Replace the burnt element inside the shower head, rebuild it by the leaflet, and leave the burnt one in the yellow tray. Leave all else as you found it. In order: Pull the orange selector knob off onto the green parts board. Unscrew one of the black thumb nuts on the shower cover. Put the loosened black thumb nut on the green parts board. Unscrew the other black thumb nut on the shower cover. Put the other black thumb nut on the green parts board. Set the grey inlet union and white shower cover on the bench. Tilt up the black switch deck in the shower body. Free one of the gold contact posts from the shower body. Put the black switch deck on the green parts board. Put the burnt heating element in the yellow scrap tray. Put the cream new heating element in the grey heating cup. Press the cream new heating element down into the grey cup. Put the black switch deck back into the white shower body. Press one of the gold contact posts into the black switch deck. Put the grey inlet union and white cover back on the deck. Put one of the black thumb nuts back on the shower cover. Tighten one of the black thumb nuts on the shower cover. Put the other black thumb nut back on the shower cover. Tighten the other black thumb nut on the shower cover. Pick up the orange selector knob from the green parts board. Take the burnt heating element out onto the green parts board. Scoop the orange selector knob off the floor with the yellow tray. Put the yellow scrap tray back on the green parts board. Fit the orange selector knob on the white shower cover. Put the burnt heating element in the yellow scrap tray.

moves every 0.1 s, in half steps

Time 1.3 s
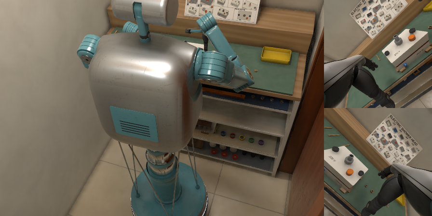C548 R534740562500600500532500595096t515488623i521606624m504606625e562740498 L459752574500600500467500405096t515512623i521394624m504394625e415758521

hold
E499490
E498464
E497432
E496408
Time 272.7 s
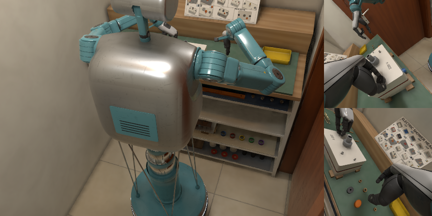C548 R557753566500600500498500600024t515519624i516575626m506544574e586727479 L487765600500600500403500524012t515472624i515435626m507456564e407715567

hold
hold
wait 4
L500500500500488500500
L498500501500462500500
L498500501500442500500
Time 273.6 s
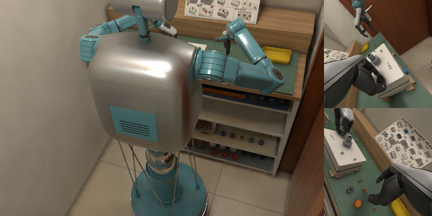C548 R557753566500600500498500600024t515519624i516575626m506544574e586727479 L487765600500600500401500513012t515472624i516435626m507455563e404715567

L498500501500436500500
L498500501500438500500
L500500500500440500500
L500500500500442500500
L500500500500444500500
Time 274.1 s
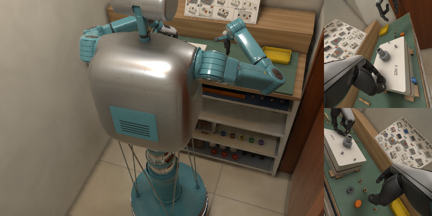C548 R557753566500600500498500600024t515519624i516575626m506544574e586727479 L487765600500600500409500460012t515472624i516435626m507455563e397717565

L500500500500440500500
L500500500500436500500
L500500500500432500500
L500500500500430500500
L500500500500426500500
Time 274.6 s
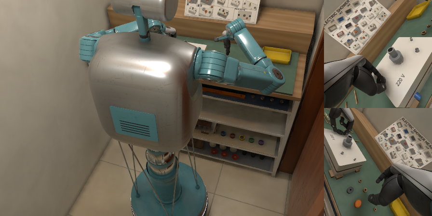C548 R557753566500600500498500600024t515519624i516575626m506544574e586727479 L487765600500600500445500416012t515472624i516435626m507455563e402722563

L500500500500424500500
L500500500500422500500
L500500500500422500500
L500500500500422500500
L500500500501434502500
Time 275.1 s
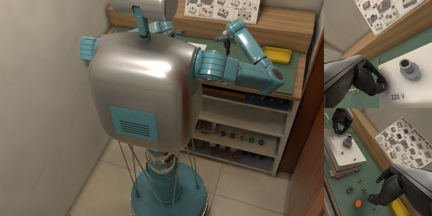C548 R557753566500600500498500600024t515519624i516575626m506544574e586727479 L487765601501600500511500401012t515473624i516436626m507455563e418728560

L500500500501462502500
hold
hold
hold
L500500500500500500500
hold
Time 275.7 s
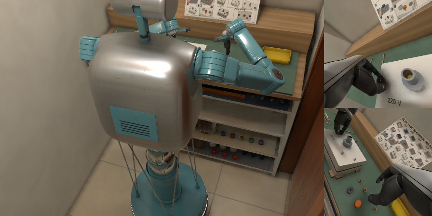C548 R557753566500600500498500600024t515519624i516575626m506544574e586727479 L487765601501600501528500404012t515473624i516436626m507455563e423728559

L500498500
Lt503489498i501511497
L500496500
hold
L500496500
L500500500
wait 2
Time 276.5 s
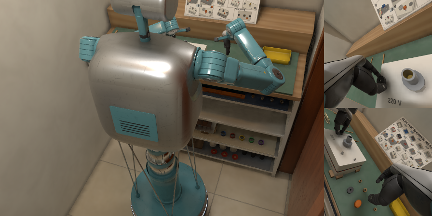C548 R557753566500600500498500600024t515519624i516575626m506544574e586727479 L487764601501600500528500404014t515474625i515435626m507455563e423728559

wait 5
Lt501488497
hold
hold
hold
hold
L500500500
hold
hold
hold
Lt500494499i501506499
Lt500501500i500501500
Li500499500
Lt500502500i500498500
Lt500502500i500498500
Lt500503500i500497500
Lt500507500i500492500m500501504
Lt500505500m500501506
hold
Lm499500506
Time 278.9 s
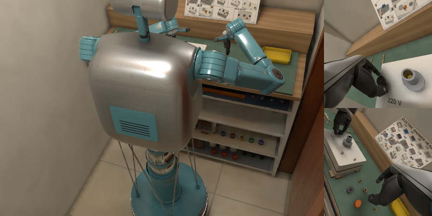C548 R557753566500600500498500600024t515519624i516575626m506544574e586727479 L487764601501600500528500404024t515480625i515426626m507456568e423728559

Lm499500506
hold
hold
hold
Lm500500501
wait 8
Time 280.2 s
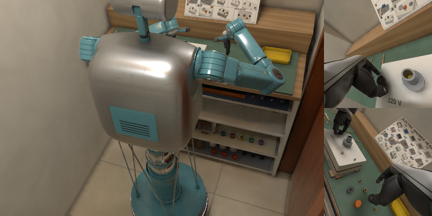C548 R557753566500600500498500600024t515519624i516575626m506544574e586727479 L487765601501600500528500404025t515481625i515425626m506456574e423728559

L500500500500514500500
L500500500500538500500
L500500500500558500500
L499500498500564500500
L497500499499564498500
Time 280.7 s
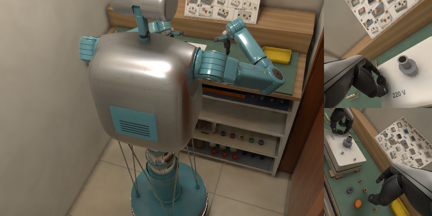C548 R557753566500600500498500600024t515519624i516575626m506544574e586727479 L487765600500600500487500401025t515481625i515425626m506456574e413727561

L498500501499564498500
L500500500499566498500
L500498500500566500500
L500498500500564500500
L501500502499550498500
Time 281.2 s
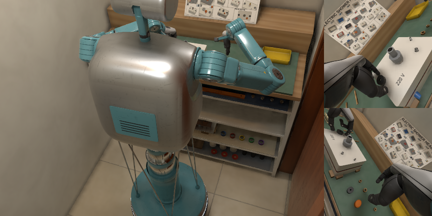C548 R557753566500600500498500600024t515519624i516575626m506544574e586727479 L487765600500600500435500424025t515481625i515425626m506456574e401724562

L501500502499526498500
hold
hold
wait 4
Lt500494500i500507500
hold
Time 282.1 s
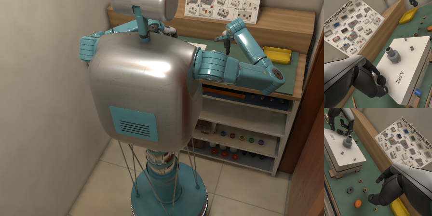C548 R557753566500600500498500600024t515519624i516575626m506544574e586727479 L487764600501600500431500428024t515480625i515426626m506456574e399723562

Li500508500
Lt500495499i500508499
Lt500495500i500508500
Li500505500
Lt500499500i500504499
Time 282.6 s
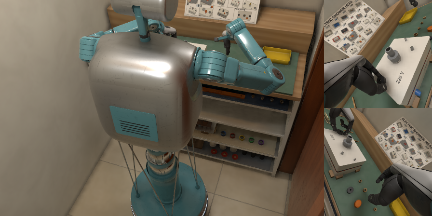C548 R557753566500600500498500600024t515519624i516575626m506544574e586727479 L487764600501600500431500428013t515474625i515435627m506456574e399723562

Lt500496498i501508497m500500499
Lt501492497i502511496m500500497
Lt501490497i502512496
Lm500500497
Lm500500497
Lm500500497
Lm500500497
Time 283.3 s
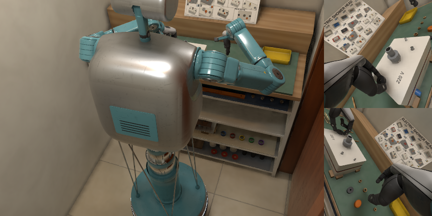C548 R557753566500600500498500600024t515519624i516575626m506544574e586727479 L487765601501600500431500428012t516473624i515436625m506456569e399723562

hold
L500500500m500500497
hold
hold
Lm500500497
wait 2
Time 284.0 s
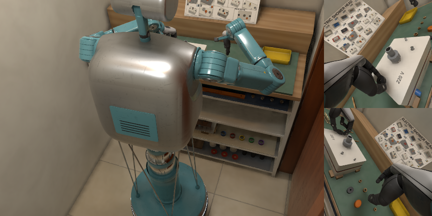C548 R557753566500600500498500600024t515519624i516575626m506544574e586727479 L487765601501600500431500428012t516473624i515436625m506456563e400723562

hold
hold
Lm500499499
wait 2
L500500500500486500500
L500500500500462500500
L500500500500442500500
L498500501500436500500
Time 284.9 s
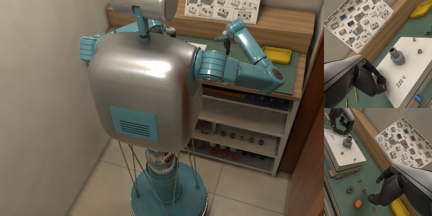C548 R557753566500600500498500600024t515519624i516575626m506544574e586727479 L487765601501600499449500414013t515473624i515436625m506455562e403725561

L498498501501434502500
L500498500501434502500
L500500500500434500500
L500500500500436500500
L500500500501436502500
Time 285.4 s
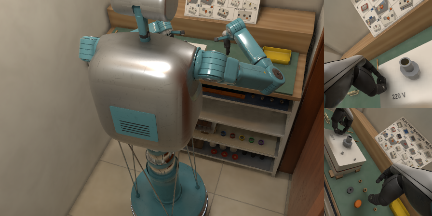C548 R557753566500600500498500600024t515519624i516575626m506544574e586727479 L487765601502600500505500400013t515474624i516436625m506455562e416730559

L499498498501450502500
L499498498501474502500
L500500500
L500500500500500500500
hold
L500500500500500500500
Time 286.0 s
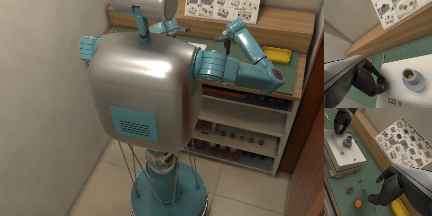C548 R557753566500600500498500600024t515519624i516575626m506544574e586727479 L486765601501600500528500404013t515474624i516436625m506455562e423730558

hold
L500498500
L500496500
hold
L502496499
L500500500
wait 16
L500500500t501495499i501506499
Lt500499500i500501500
Lt500501500i500499500
Lt500502500i500498500
Lt500502500i500498500
Lt500503500i500497500
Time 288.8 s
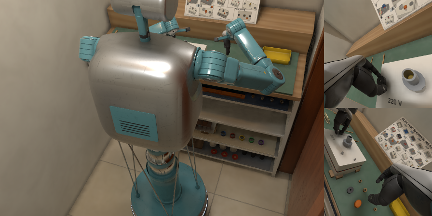C548 R557753566500600500498500600024t515519624i516575626m506544574e586727479 L486765601501600500528500404017t515476624i516434626m506455562e423730558

Lt500506500i500493500m500501504
Lt501504500i500493500m500502507
Lm500501509
Lm500501507
Lm500500505
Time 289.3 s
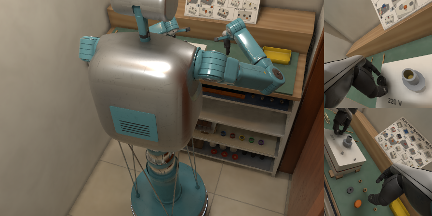C548 R557753566500600500498500600024t515519624i516575626m506544574e586727479 L486765601501600500528500404024t515480624i515427626m506457572e423730558

hold
hold
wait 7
L500500500500512500500
L500500500500536500500
L499500498500556500500
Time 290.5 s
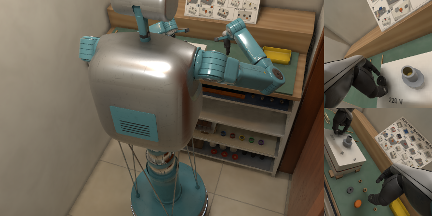C548 R557753566500600500498500600024t515519624i516575626m506544574e586727479 L487765601501600500517500401024t515481624i516426626m506457574e420730558

L499500498500564500500
L499500498500564500500
L500500500500564500500
L500500500499566498500
L500500500499566498500
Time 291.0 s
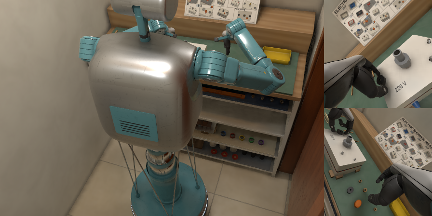C548 R557753566500600500498500600024t515519624i516575626m506544574e586727479 L487765600500600500460500408024t515481624i516426626m506457574e406728560

L500500500499564498500
L498498501500562500500
L498498501500560500500
L500500500499558498500
L501500502499556498500
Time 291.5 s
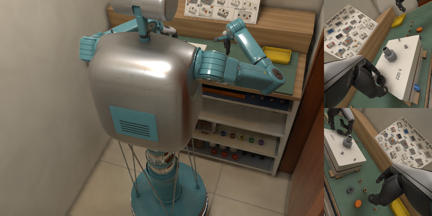C548 R557753566500600500498500600024t515519624i516575626m506544574e586727479 L487764600501600500418500443024t515481624i516426626m506457574e398723562

L499500503500556500500
L498500501500554500500
L500500500500554500500
L502500499500556500500
L500500500500560500500
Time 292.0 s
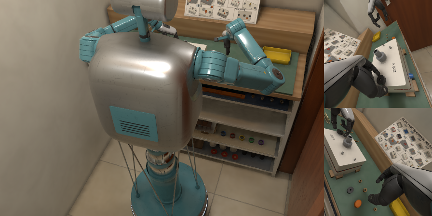C548 R557753566500600500498500600024t515519624i516575626m506544574e586727479 L487764600501600500401500488024t515481624i516426626m506457574e401719564

L500500500500564500500
L500500500500554500500
L501500497500530500500
hold
L500500500
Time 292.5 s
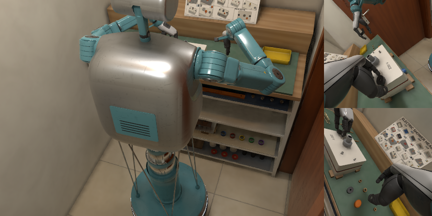C548 R557753566500600500498500600024t515519624i516575626m506544574e586727479 L487764600501600499403501524024t515481624i516426626m506457574e407717566

hold
hold
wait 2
Lt500495500i500505500
hold
Li500505500
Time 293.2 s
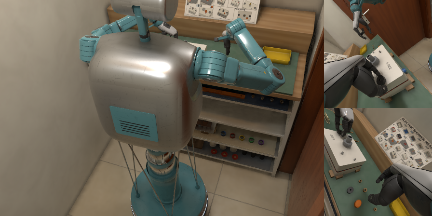C548 R557753566500600500498500600024t515519624i516575626m506544574e586727479 L487765600500600499403501524018t516477624i516430626m506457574e408717566

Lt500497501i500506500
Lt500497501i500505500
Lt500496500i500506500
Lt500494500i500501500
Lt500494499
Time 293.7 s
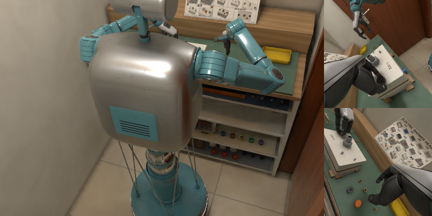C548 R557753566500600500498500600024t515519624i516575626m506544574e586727479 L487764600500600499403501524013t516473625i515433626m506457574e408717566

Lt500496499i500506498
Lt500493498i501511498m500500498
Lt500490497i501514496m500500497
Lm500500497
Lm500500497
Lm500500497
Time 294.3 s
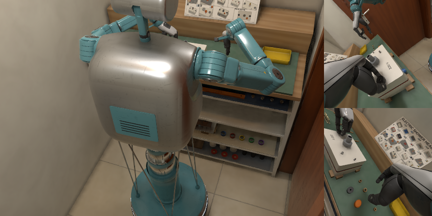C548 R557753566500600500498500600024t515519624i516575626m506544574e586727479 L487765600500600499403501524011t515472624i515435626m506457570e408717566

Li502512497m500500497
hold
Lm500500497
hold
L500500500
Lm500500497
hold
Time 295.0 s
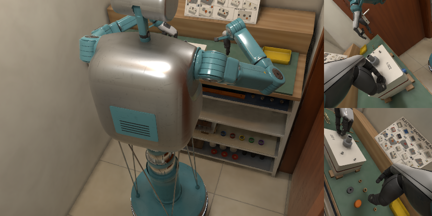C548 R557753566500600500498500600024t515519624i516575626m506544574e586727479 L487765600500600499403501524011t515472624i515435626m507457565e408717566

hold
Lm500499499
hold
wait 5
L500500500500488500500
L500500500500464500500
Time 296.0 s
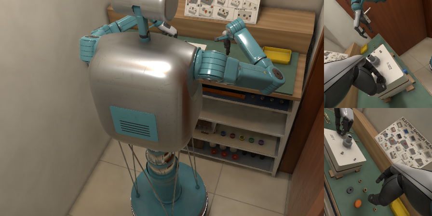C548 R557753566500600500498500600024t515519624i516575626m506544574e586727479 L487765600500600499402501518012t515472624i515435626m507456563e407718566

L498500501500442500500
L498500501500434500500
L498500501500436500500
L501500502500440500500
L500500500500442500500
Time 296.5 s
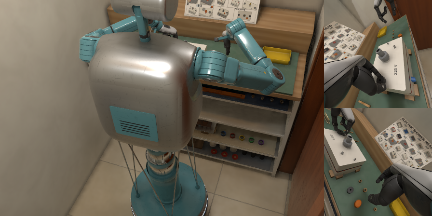C548 R557753566500600500498500600024t515519624i516575626m506544574e586727479 L487765600500600500407500464012t515472624i515435626m507456563e399720563

L500500500500442500500
L498500501500440500500
L501500502500436500500
L501500502500434500500
L501500502500432500500
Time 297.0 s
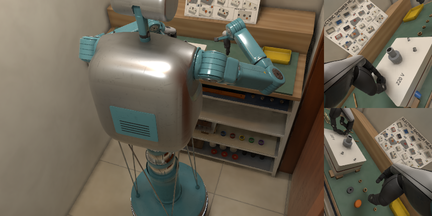C548 R557753566500600500498500600024t515519624i516575626m506544574e586727479 L487764600501600500440500420012t515473624i515436626m507456563e401725561

L501500502500428500500
L500500500500424500500
L500500500500422500500t502489497m500499500
L500500500500422500500
L500500500501422502500
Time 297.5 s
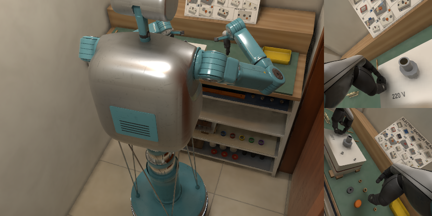C548 R557753566500600500498500600024t515519624i516575626m506544574e586727479 L487764601502600500504500400013t515473624i515436626m507455563e415731558

L500500500501432502500
L500500500501462502500
hold
L500500500500500500500
hold
L500500500500500500500
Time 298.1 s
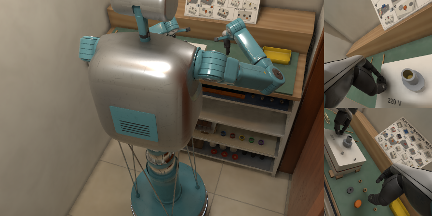C548 R557753566500600500498500600024t515519624i516575626m506544574e586727479 L487764601501600501528501404013t515473624i515436626m507455563e424732557

hold
L500498500
hold
L500496500
hold
L500500500t502488497i501511497
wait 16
Lt500492498i501508498
Lt500498500i500502500
Lt500501500i500499500
Lt500501500i500499500
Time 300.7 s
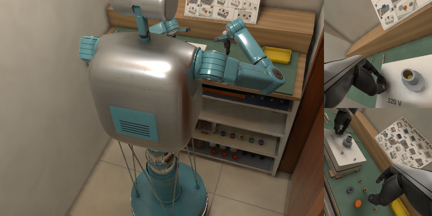C548 R557753566500600500498500600024t515519624i516575626m506544574e586727479 L487764601501600501528501404015t515475625i515434626m507455563e424731557

Lt500502500i500498500
Lt500502500i500498500
Lt500506500i500493500m500500502
Lt500506500i500492500m500502504
Lt500504500m500500506
Lm500500506
Lm500500506
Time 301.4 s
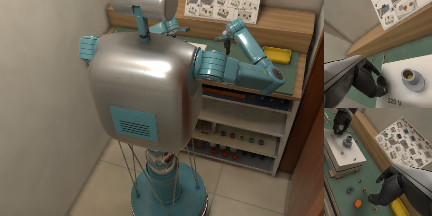C548 R557753566500600500498500600024t515519624i516575626m506544574e586727479 L487764601501600501528500404025t515481624i515425626m507455568e424731557

Lm500501505
Li500501499
Lm500500502
hold
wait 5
L500500500500508500500
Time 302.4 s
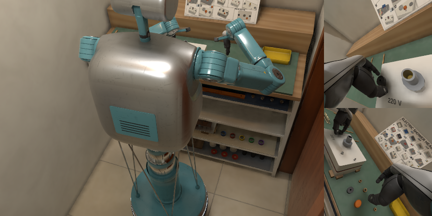C548 R557753566500600500498500600024t515519624i516575626m506544574e586727479 L487764601501600501528500404025t515481624i515426625m507456574e424731557

L500500500500516500500
L500500500500524500500
L499500498500530500500
L499500498500534500500
L498500501500534500500
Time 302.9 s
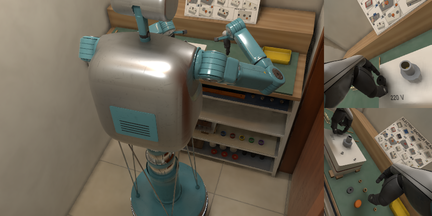C548 R557753566500600500498500600024t515519624i516575626m506544574e586727479 L487764600501600501506501400025t515481624i515426625m507456574e418732557

L498500501500534500500
L500500500500534500500
L500500500500534500500
L500500500500534500500
L500500500500534500500
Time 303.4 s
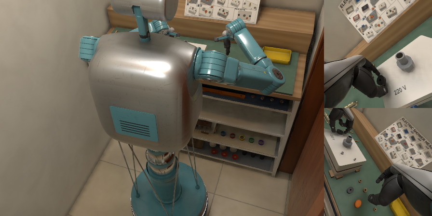C548 R557753566500600500498500600024t515519624i516575626m506544574e586727479 L487764600500600501475501403025t515481624i515426625m507456574e410731558

L500498500500534500500e468486508
L500498500499536498500
L499500498499536498500
L497502499500534500500
L498500501500534500500
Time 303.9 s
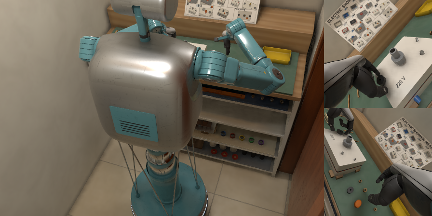C548 R557753566500600500498500600024t515519624i516575626m506544574e586727479 L487764600501600501447501415025t515481624i515426625m507456574e403728560

L500500500498534501500
L498500501498534501500
L500500500500534500500
L500500500500534500500
L500500500500534500500
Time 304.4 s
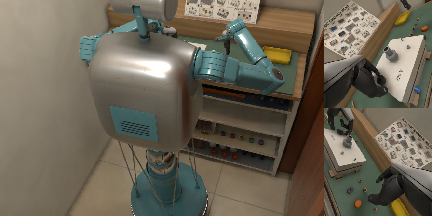C548 R557753566500600500498500600024t515519624i516575626m506544574e586727479 L487764600500600500423500436025t515481624i515426625m507456574e399725561

L500500500499534498500
L500500500499534498500
L500500500500534500500
L500500500500534500500
L500500500500534500500
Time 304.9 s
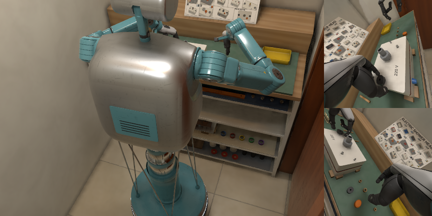C548 R557753566500600500498500600024t515519624i516575626m506544574e586727479 L487764600500600500407501462025t515481624i515426625m507456574e398722563

L500498500500534500500
L500500500500534500500
L500500500500528500500
L500500500500520500500
L500500500500512500500
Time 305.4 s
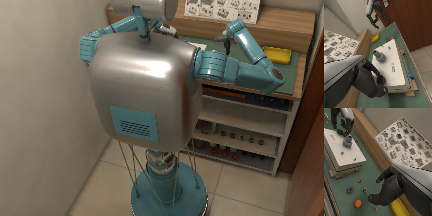C548 R557753566500600500498500600024t515519624i516575626m506544574e586727479 L487764600501600500401501488025t515481624i515426625m507456574e400720564

hold
hold
hold
Lt500495500i500504500
hold
Lt500495500
